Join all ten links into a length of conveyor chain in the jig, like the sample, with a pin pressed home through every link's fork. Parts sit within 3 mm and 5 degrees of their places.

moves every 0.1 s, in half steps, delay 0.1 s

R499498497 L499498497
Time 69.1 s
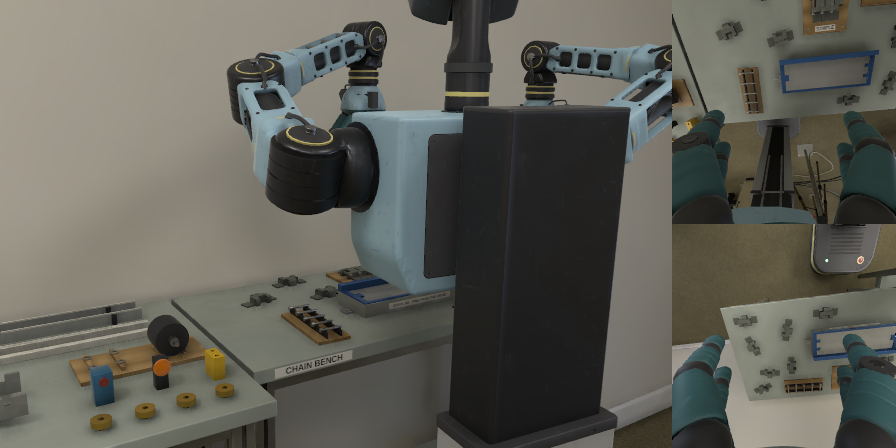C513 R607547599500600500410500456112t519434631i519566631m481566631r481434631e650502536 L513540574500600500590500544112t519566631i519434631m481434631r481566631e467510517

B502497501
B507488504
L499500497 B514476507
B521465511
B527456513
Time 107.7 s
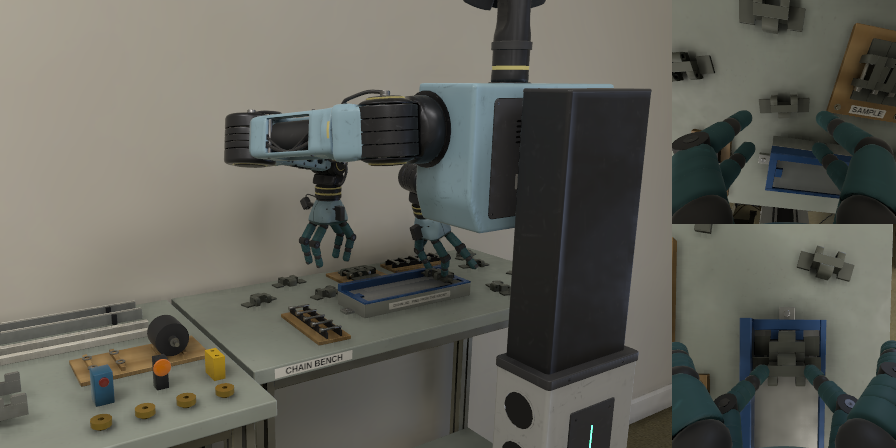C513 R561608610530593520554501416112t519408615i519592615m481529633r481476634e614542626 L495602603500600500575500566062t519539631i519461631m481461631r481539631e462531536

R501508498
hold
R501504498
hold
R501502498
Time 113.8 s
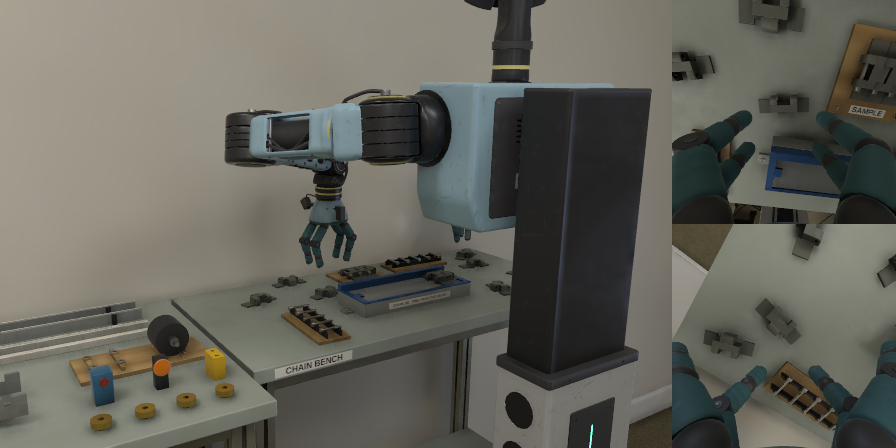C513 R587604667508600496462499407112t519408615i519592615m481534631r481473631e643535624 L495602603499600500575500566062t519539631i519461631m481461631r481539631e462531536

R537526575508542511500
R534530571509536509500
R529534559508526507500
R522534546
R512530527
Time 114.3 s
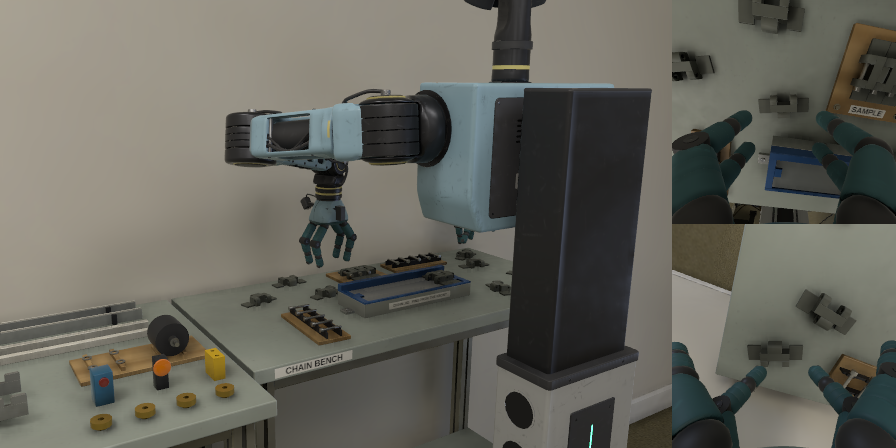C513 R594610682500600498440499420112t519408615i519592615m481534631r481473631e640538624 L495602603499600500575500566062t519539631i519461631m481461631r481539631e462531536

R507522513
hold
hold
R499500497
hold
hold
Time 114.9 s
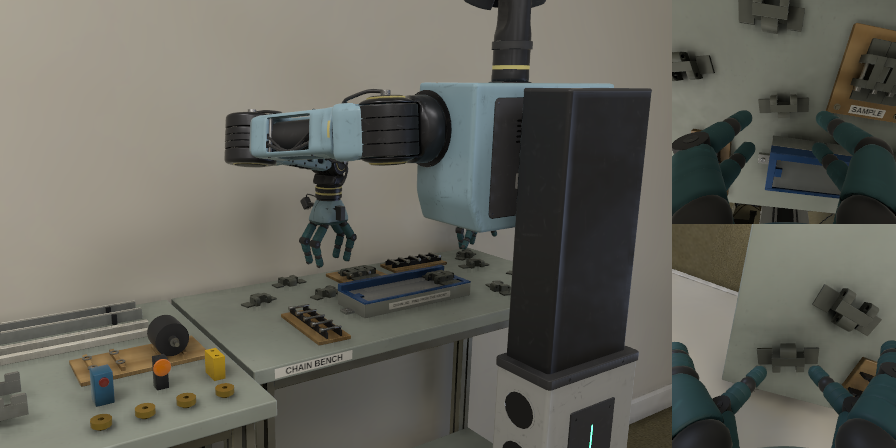C513 R596614686500600500438500421112t519408615i519592615m481534631r481473631e637540624 L495602603499600500575500566062t519539631i519461631m481461631r481539631e462531536

R497500496
R497504496
R497510496
R497516496
R498520495
R498520495
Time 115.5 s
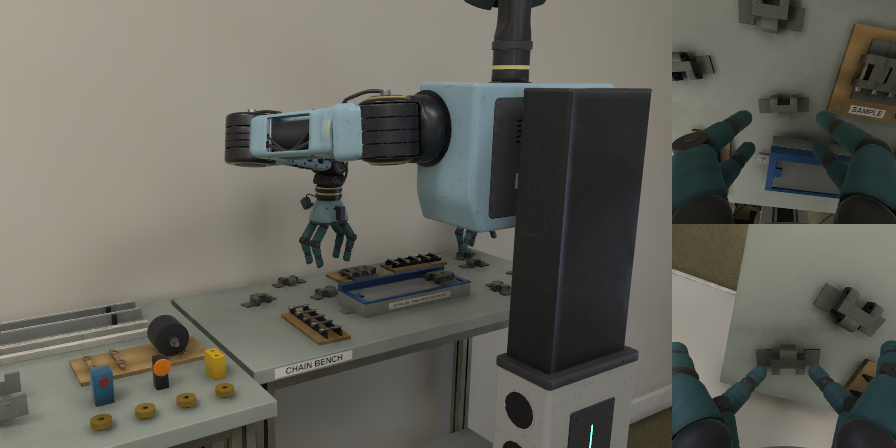C513 R595616686500600500438500421112t519408615i519592615m481534631r481473631e636541624 L495602603499600500575500566062t519539631i519461631m481461631r481539631e462531536

R499516497500500500500
R499510497
hold
hold
hold
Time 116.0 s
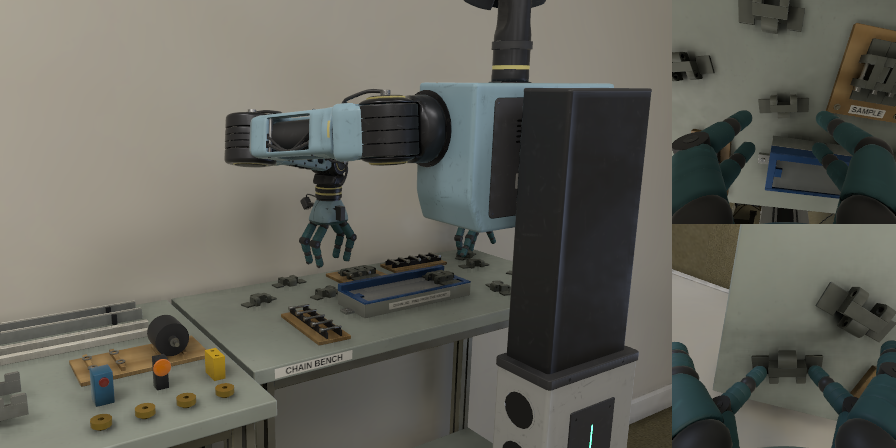C513 R595620686500600500438500421112t519408615i519592615m481534631r481473631e635542624 L495602603499600500575500566062t519539631i519461631m481461631r481539631e462531536

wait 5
Rm500486500r500510500
hold
Rm500487500
Rm500484498r500514498
Rm500483497r500515497
Rm500484497
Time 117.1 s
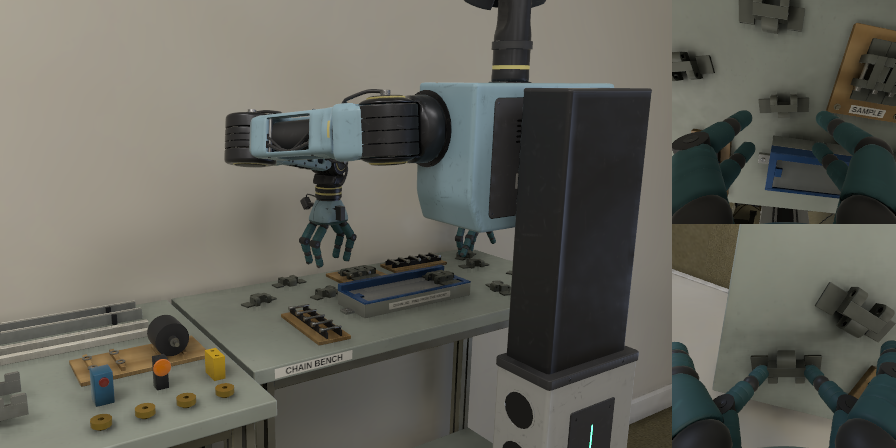C513 R595619686500600500438500421112t519408615i519592615m481529633r481476633e635542624 L495602603499600500575500566062t519539631i519461631m481461631r481539631e462531536

Rr500515497
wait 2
R500494496
R500484496
R500468496
R498452495
R493438485
R486428472500498500500e524468502
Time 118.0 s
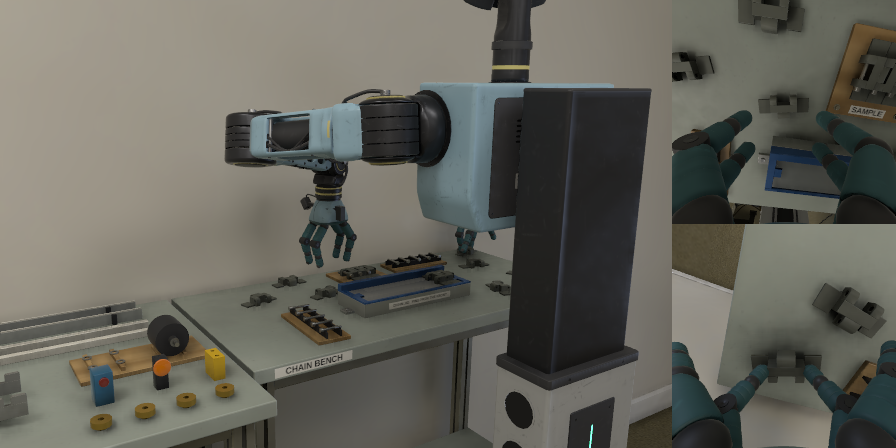C513 R595617686500600500438500421112t519408615i519592615m481529633r481476634e637540624 L495602603499600500575500566062t519539631i519461631m481461631r481539631e462531536

R478432454500488500500
R470442438498476499500
R463458425498464499500
R460470419498460499500
R458480413497458501500
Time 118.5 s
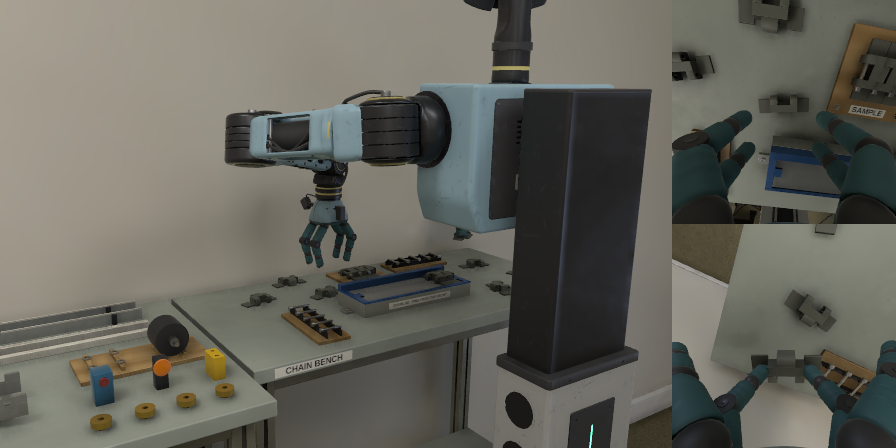C513 R590603677500600501448501415112t519408615i519592615m481528633r481476634e644535623 L495602603499600500575500566062t519539631i519461631m481461631r481539631e462531536

R459484412497456501500
R459488412497456501500
R459492412498456499500
R458494413498458499500
R457498412497458501500
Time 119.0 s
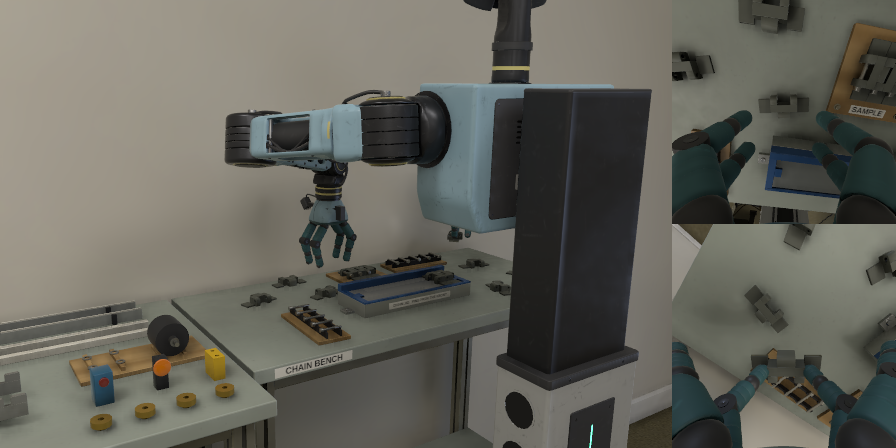C513 R582599659500600501477501403112t519408615i519592615m481528633r481476634e648534621 L495602603499600500575500566062t519539631i519461631m481461631r481539631e462531536

R458498413499458502500
R458500413499456502500e485500506
R458500413500456500500
R457502412498458499500
R459504412498458499500
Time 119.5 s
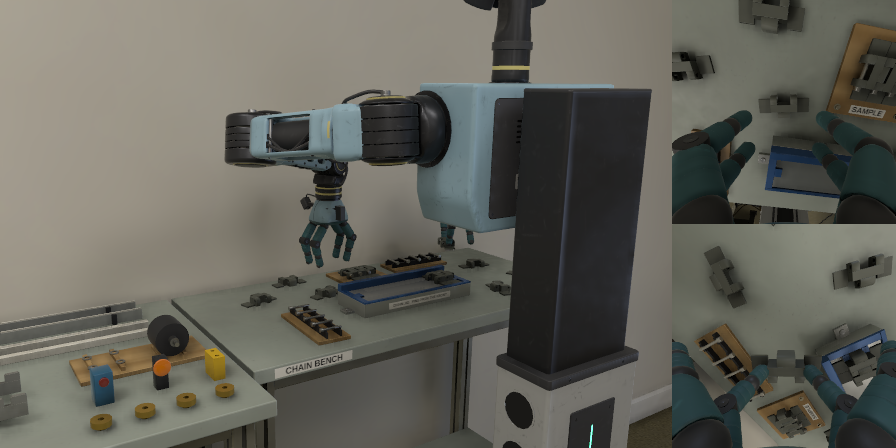C513 R574599642500600501505501400112t519408615i519592615m481528633r481476634e647534622 L495602603499600500575500566062t519539631i519461631m481461631r481539631e463531536

R459506412497458501500
R458508413499458502500
R458510413499458502500
R460512414500462500500
R462514420500466500500
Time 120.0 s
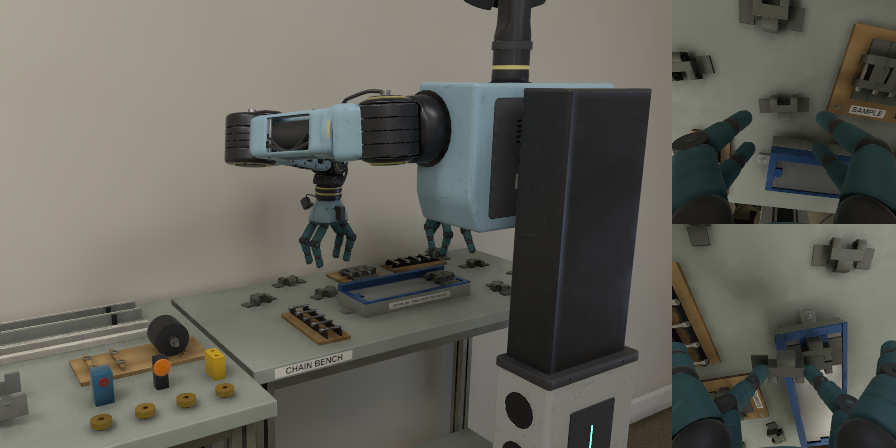C513 R564601622500600500539500408112t519408615i519592615m481528633r481476634e640537624 L495602603499600500575500566062t519539631i519461631m481461631r481539631e462531536

R467518432498478499500
R473520444
R483520464
R491518479
hold
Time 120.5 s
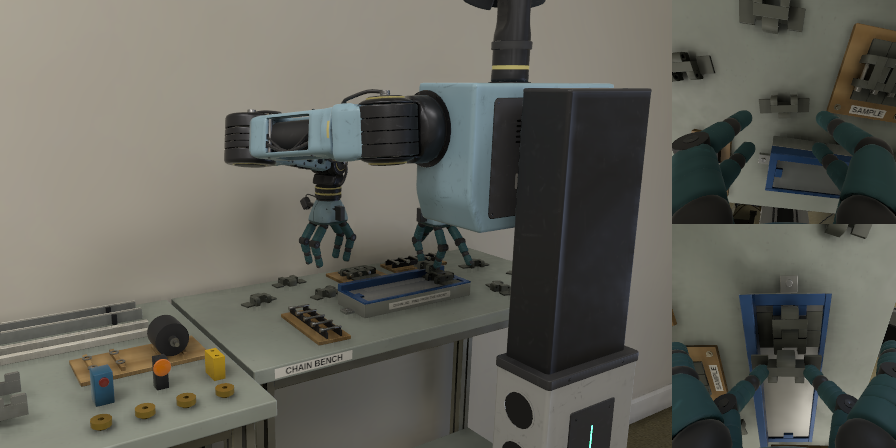C513 R557605609501600500553500415112t519408615i519592615m481528633r481476634e631541625 L495602603499600500575500566062t519539631i519461631m481461631r481539631e462531536

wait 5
R501500498
hold
hold
hold
R504500497502498501500
hold
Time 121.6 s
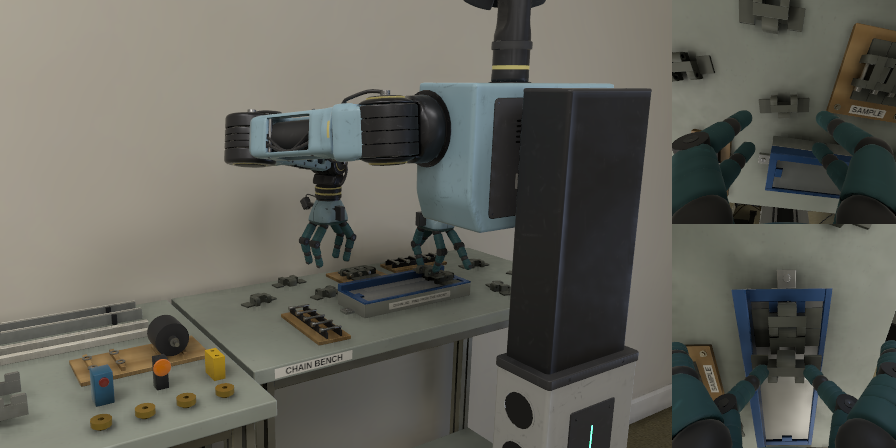C513 R556607608501600500553499415112t519408615i519592615m481528633r481476634e630542625 L495602603499600500575500566062t519539631i519461631m481461631r481539631e462531536

R505500496
hold
R502500496
R501502498
R501504498
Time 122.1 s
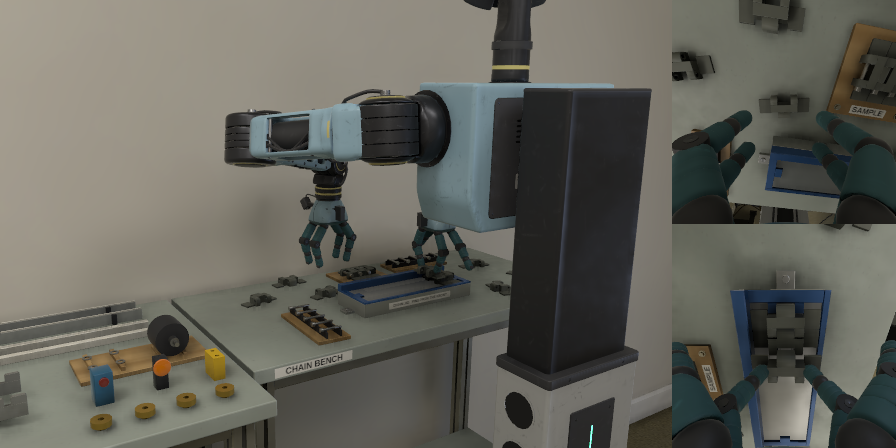C513 R557607608500600500554500416112t519408615i519592615m481528633r481476634e631542625 L495602603499600500575500566062t519539631i519461631m481461631r481539631e462531536

hold
R501504498
hold
R501504498
R501504498
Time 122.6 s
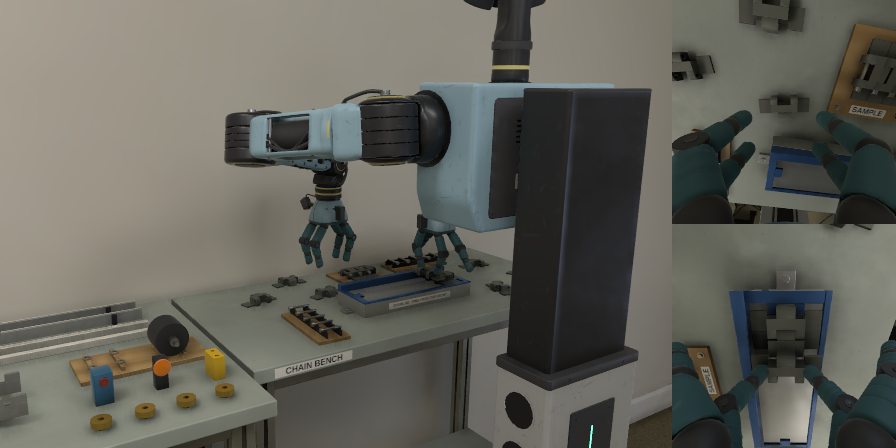C513 R557608608500600500554500416112t519408615i519592615m481528633r481476634e631543625 L495602603499600500575500566062t519539631i519461631m481461631r481539631e462531536

R501506498
R501508498
R501508498
R501508498
R501508498e497498501
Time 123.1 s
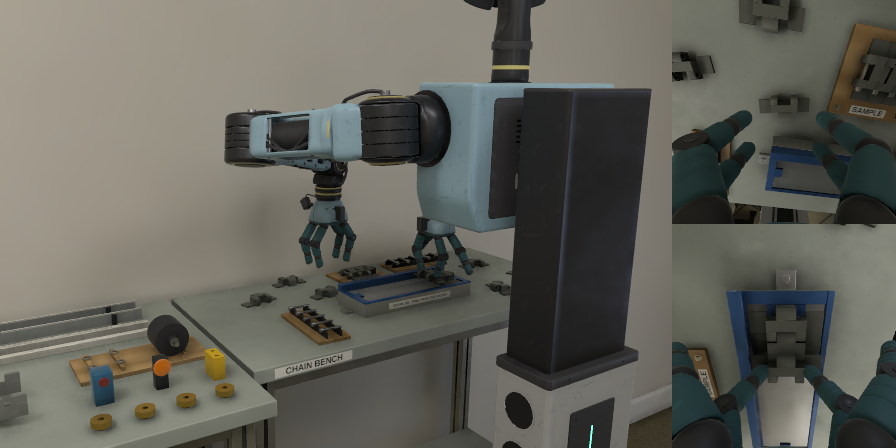C513 R557609608500600500554500416112t519408615i519592615m481528633r481476634e631543625 L495602603499600500575500566062t519539631i519461631m481461631r481539631e462531536

R501508498e496496503
R501506498
R501504498
R499502497
R501502498
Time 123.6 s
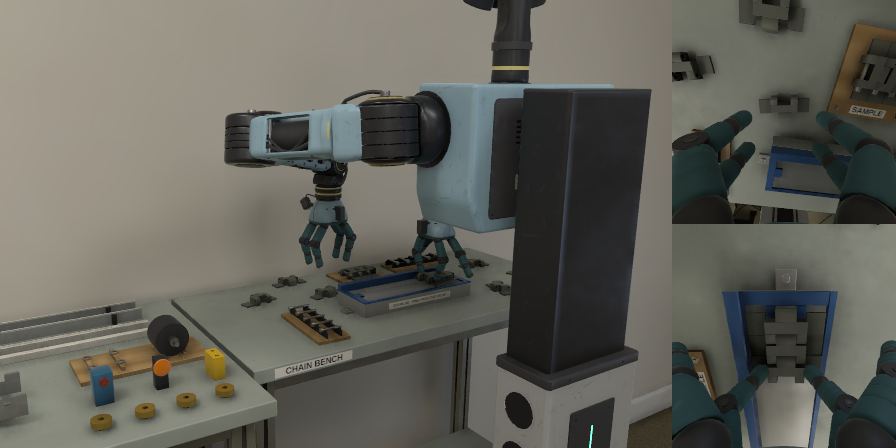C513 R557611608500600500554500416112t519408615i519592615m481528633r481476634e630543625 L495602603499600500575500566062t519539631i519461631m481461631r481539631e462531536

R501504498
hold
R501502498
hold
hold
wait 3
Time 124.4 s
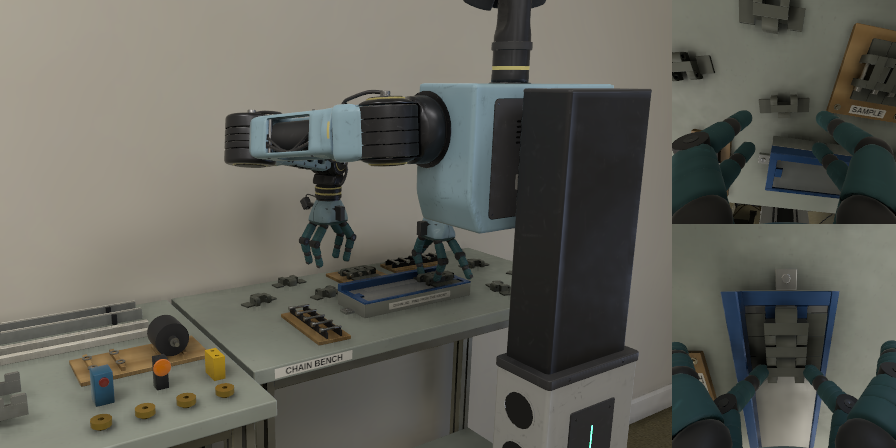C513 R557612608500600500554500416112t519408615i519592615m481528633r481476634e630543625 L495602603499600500575500566062t519539631i519461631m481461631r481539631e462531536

hold
Rm500505500r500495500
Rm500508500r500492500
Rm500510500r500490500
Rm500506500r500494500
Rm500500499r500500499
Rm500496499r500504497
Rr500505497
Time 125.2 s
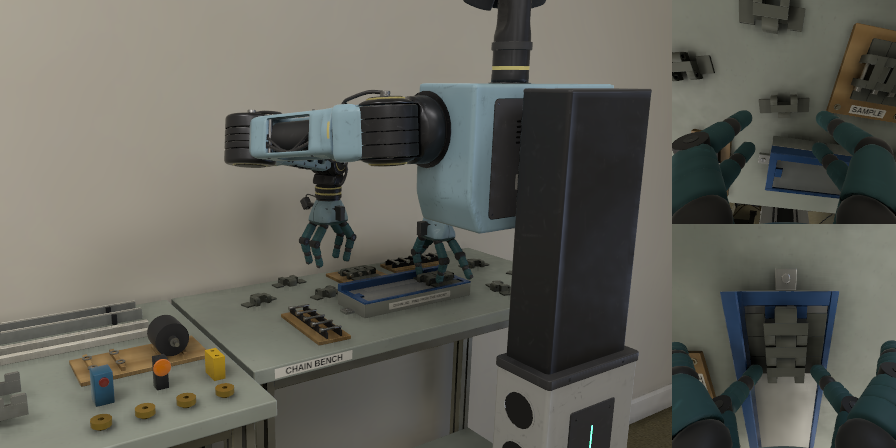C513 R557612608500600500554500416112t519408615i519592615m481537633r481469634e630543625 L495602603499600500575500566062t519539631i519461631m481461631r481539631e462531536

Rr500503498
Rm500499499
Rr500499500
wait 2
R501492498
R501486498
R499482497
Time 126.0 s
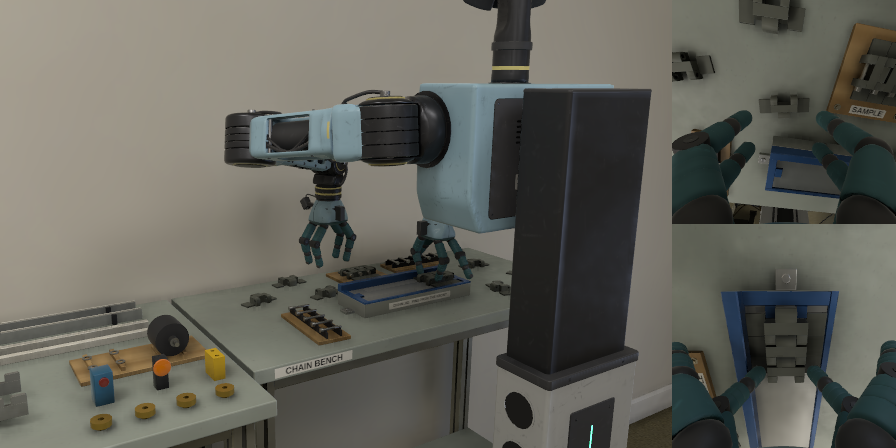C513 R557611608500600500554500416112t519408615i519592615m481533631r481472631e630543625 L495602603500600500575500566062t519539631i519461631m481461631r481539631e462531536

R499482497
R501474498
R505466498
R519458499
R533456502500502500500
